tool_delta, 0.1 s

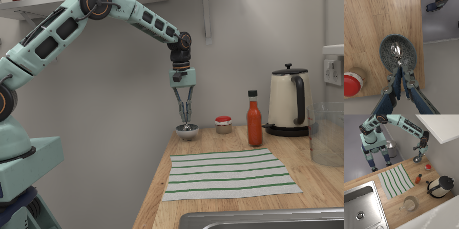R 28 234 1106, -1 100 9, -100 -1 -2, 6. Camera 1225, -2 20 98, 99 11 0

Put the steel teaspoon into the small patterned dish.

R501500509500500500520
